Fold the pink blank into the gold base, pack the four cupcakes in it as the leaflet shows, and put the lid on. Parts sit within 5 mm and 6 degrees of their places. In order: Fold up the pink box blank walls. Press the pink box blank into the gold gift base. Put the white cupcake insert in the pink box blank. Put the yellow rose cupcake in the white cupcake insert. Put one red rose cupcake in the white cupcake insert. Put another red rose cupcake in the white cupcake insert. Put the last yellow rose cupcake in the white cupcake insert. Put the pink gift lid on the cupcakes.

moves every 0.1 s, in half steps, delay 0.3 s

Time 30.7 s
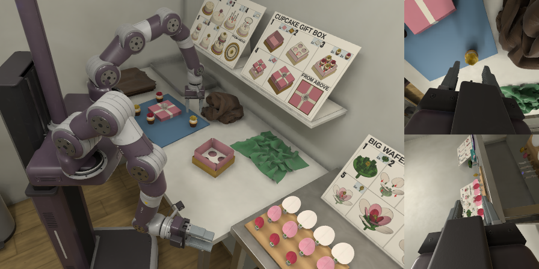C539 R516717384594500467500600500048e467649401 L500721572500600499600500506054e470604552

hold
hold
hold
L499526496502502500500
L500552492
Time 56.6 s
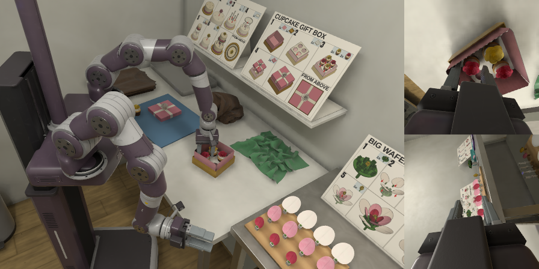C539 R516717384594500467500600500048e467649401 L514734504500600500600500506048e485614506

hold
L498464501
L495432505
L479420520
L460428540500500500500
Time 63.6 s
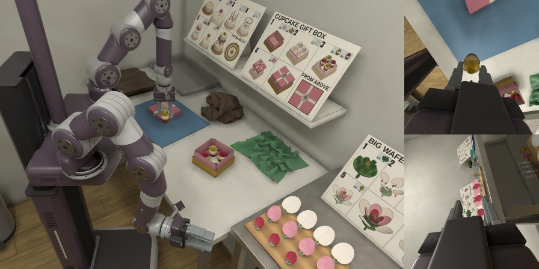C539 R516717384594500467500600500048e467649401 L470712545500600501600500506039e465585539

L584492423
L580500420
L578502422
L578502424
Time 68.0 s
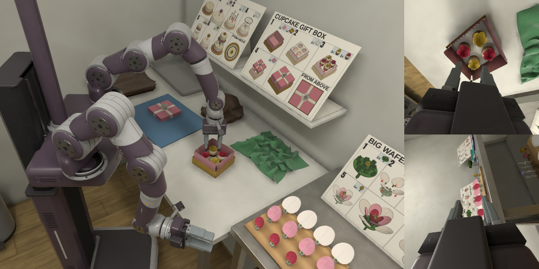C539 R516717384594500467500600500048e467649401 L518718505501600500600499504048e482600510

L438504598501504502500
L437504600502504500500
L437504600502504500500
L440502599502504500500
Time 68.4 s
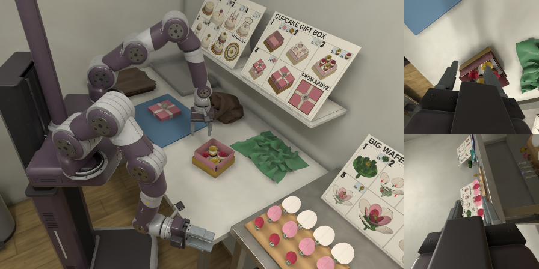C539 R517717384594500467500600500048e467649401 L505718526500600499600500501063e478596524

L441502595502504500500
L439502594502504500500
L438502596501504502500
L440502599501506502500
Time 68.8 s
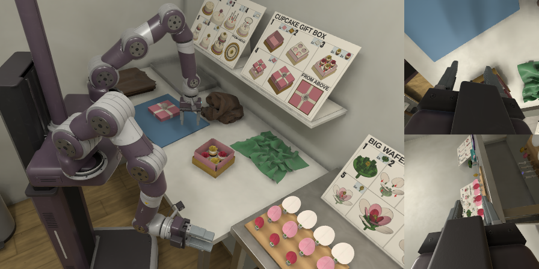C539 R516717384594500467500600500048e467649401 L493719546501600500600499498063e472595540

L440502599
L439502601502504500500
L437502600502504500500
L440502597502504500500
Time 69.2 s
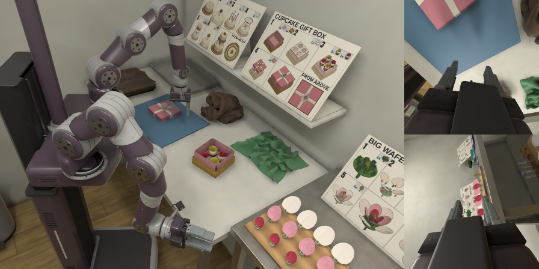C539 R516717384594500467500600500048e467649401 L481720567500600500600500494063e463596556

L443500595502504500500
L444502588502504500500
L449504576502504500500
L467502546
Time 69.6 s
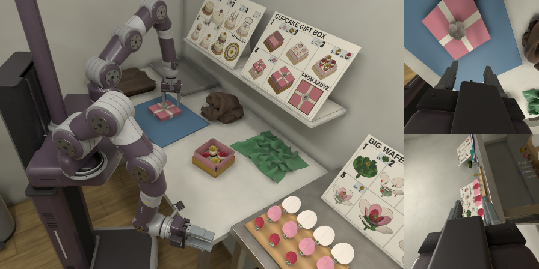C539 R516717384594500467500600500048e467649401 L470721585501600499600499492063e454598566

L486500517
L498498501
hold
hold
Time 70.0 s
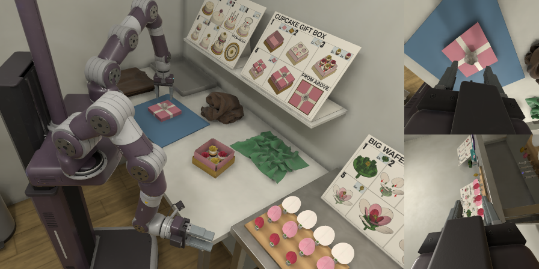C539 R516717384594500467500600500048e467649401 L461722600501600499599499489063e446601574

hold
L496498499
L497498497
hold
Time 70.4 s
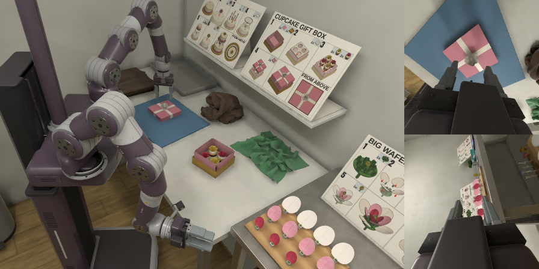C539 R517717384594500467500600500048e467649401 L461722600501600500599499489063e446601574

hold
hold
L499522498
L501548496
L501560496500500502500
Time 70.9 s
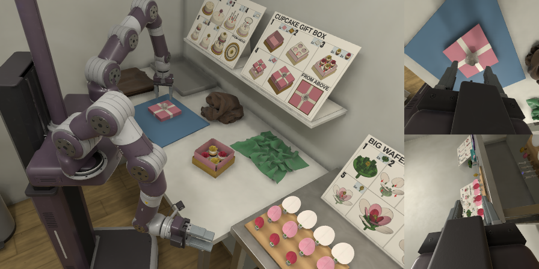C539 R517717384594500467500600500048e467649401 L461722600501600500599499489063e446601574

L500558500
L499546498
L497530497502502500460
L497514497502502499460
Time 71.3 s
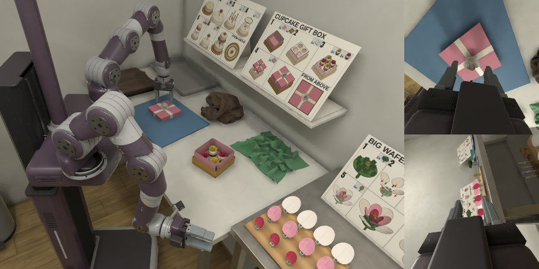C539 R517717384594500467500600500048e467649401 L461732600500600500599500489063e449611577

L499504498500500498460
L499504498500500500490
L499504498500500500490
L499504498500500500490
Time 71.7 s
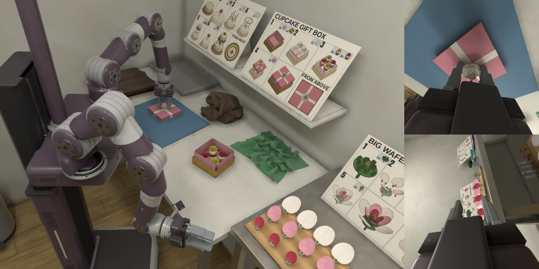C539 R516717384594500467500600500048e467649401 L461737600500600500599500489041e449615579

hold
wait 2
L499468498
L500432498
L504402493
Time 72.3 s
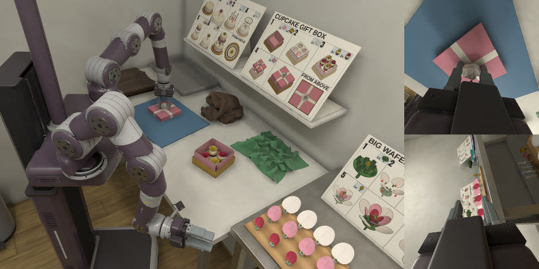C539 R516717384594500467500600500048e467649401 L461737600499600500599501489041e449615578

L511396480498498500500
L532424452
L553462424496496501500
L566486411494496501500
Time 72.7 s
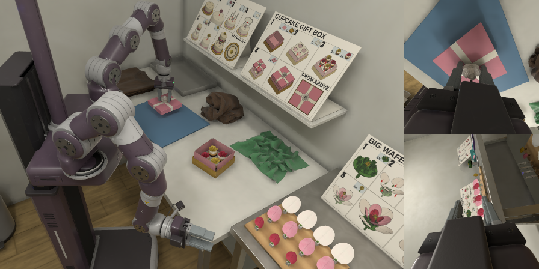C539 R517717384594500467500600500048e467649401 L462723599500600501599500489041e448605574

L569494409494496499500
L567496409494494499500
L563496406494494499500
L564496402494496499500
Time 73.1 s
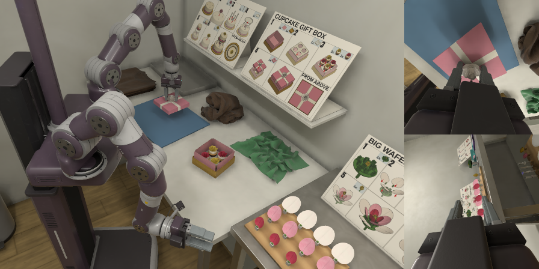C539 R517717384594500467500600500048e467649401 L475716582499600498600501492041e456595561

L566496403494496499500
L566498405494494499500
L564498404
L563496406494496499500
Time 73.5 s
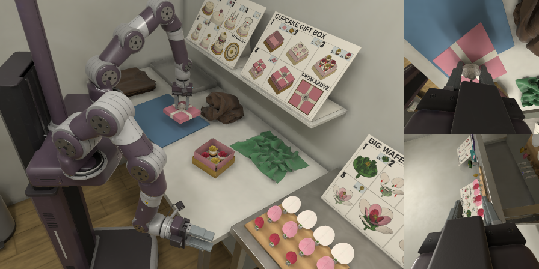C539 R516717384594500467500600500048e467649401 L489715562499600495600501496041e466594549

L565494408494494499500
L569494407494494499500
L570498404494496499500
L570500404494496499500
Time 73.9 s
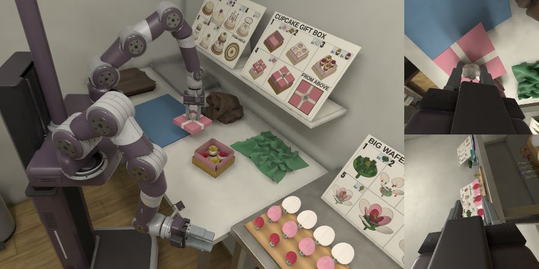C539 R517717384594500467500600500048e467649401 L503715543499600493600501500041e474596536

L570500405494494499500
L564496412495494497500
L553494424
L529496454496498499500
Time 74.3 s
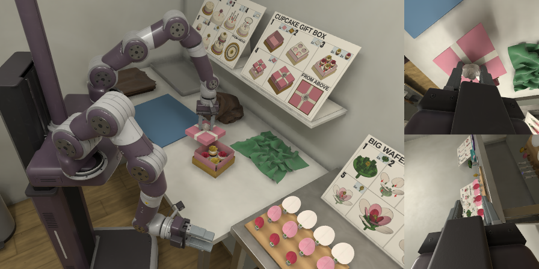C539 R517717384594500467500600500048e467649401 L518716523499599490600501503041e481600523

hold
L500498498
hold
hold
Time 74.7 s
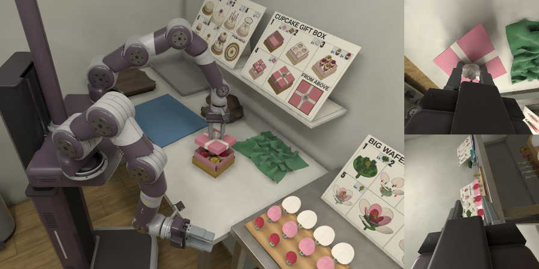C539 R517717384594500467500600500048e467649401 L525715512500599488600501505041e483603517

hold
L493504486500500498500
L486510472
L488514471
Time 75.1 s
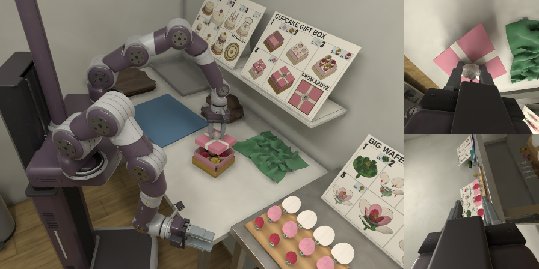C539 R516717384594500467500600500048e467649401 L525715512500599488600501505041e483603517

L493516476
L499512479
L499504479502500500500
L499504485508500500500
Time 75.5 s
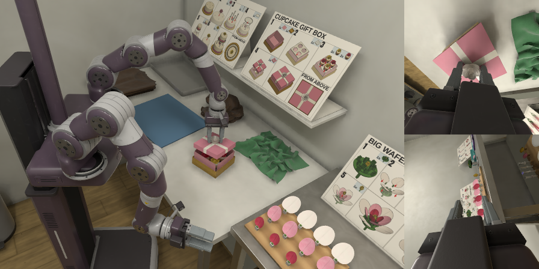C539 R516717384594500467500600500048e467649401 L523718508501599488600500505041e483603514

L498510491513500499500
L499512494515500499500
L499512496514500501500
L500512500510500500500
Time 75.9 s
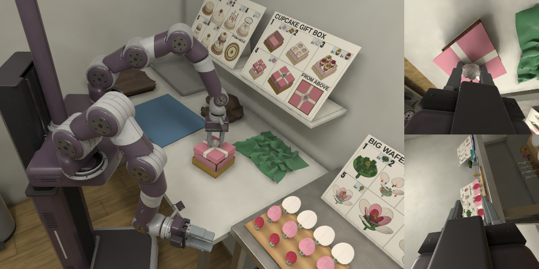C539 R517717384594500467500600500048e467649401 L524720504500600492600500505041e484605510

L499514504
L497516505
L497514505
L498508501
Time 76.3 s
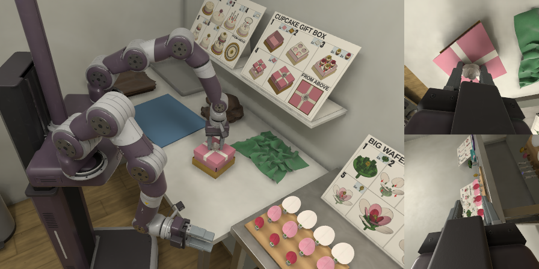C539 R517717384594500467500600500048e467649401 L524723503500600501600500505041e486608506

hold
hold
L500504502500500500523
hold
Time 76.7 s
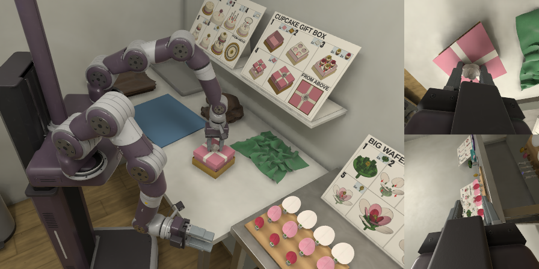C539 R516717384594500467500600500048e467649401 L524725504500600501600500505041e486609506

hold
hold
hold
hold
hold
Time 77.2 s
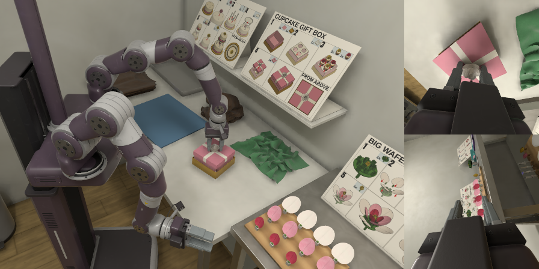C539 R516717384594500467500600500048e467649401 L524725504499600500600501505041e486609506

hold
L496494499
L496486499
L496478499
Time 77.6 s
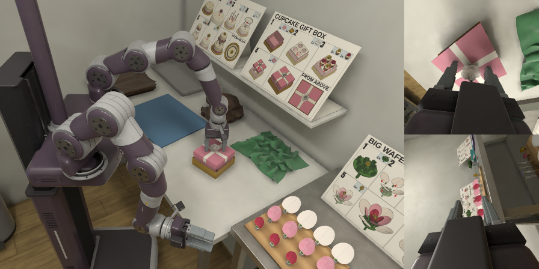C539 R517717384594500467500600500048e467649401 L524726504499600501600501505064e486610506

L498462500
L493448496
L473444483
L450448470500500500516
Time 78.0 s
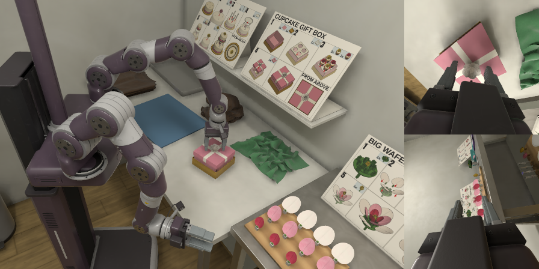C539 R517717384594500467500600500048e467649401 L523723503500600501600500505064e485606506

L433462460
L426474456
L435482460
L452486470
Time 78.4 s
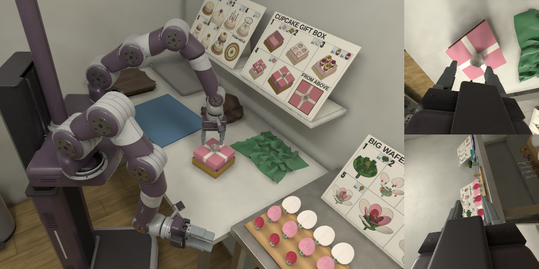C539 R517717384594500467500600500048e467649401 L518713500500600501600500505080e480597504

L471492483
hold
hold
hold
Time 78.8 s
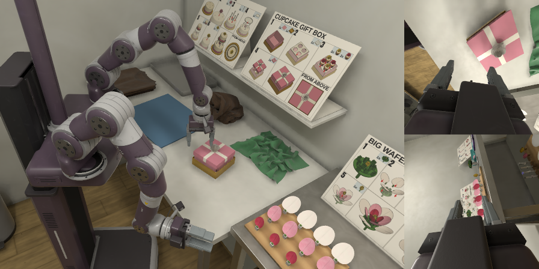C539 R516717384594500467500600500048e467649401 L505708491500600501600500505080e472589498

hold
hold
L497500503
hold
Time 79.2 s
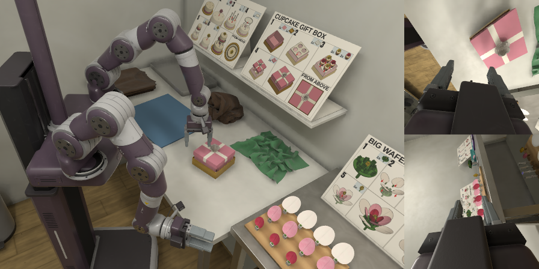C539 R517717384594500467500600500048e467649401 L504708491500600501600500505080e472589498

hold
hold
hold
hold
hold
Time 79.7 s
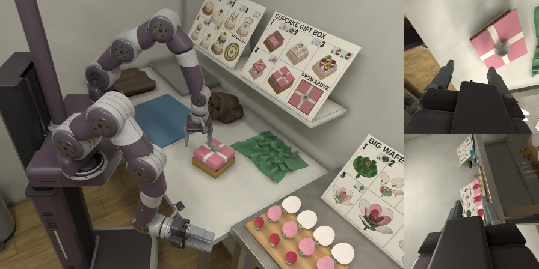C539 R517717384594500467500600500048e467649401 L504708491500600501600500505080e472590498

hold
hold
hold
hold
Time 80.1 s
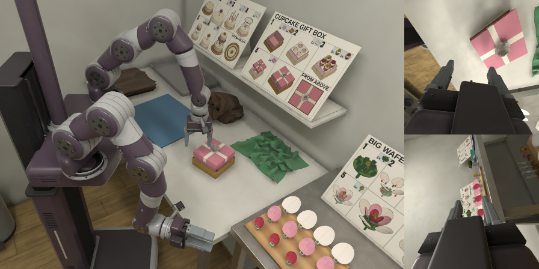C539 R517717384594500467500600500048e467649401 L504708491500600501600500505080e472590498

hold
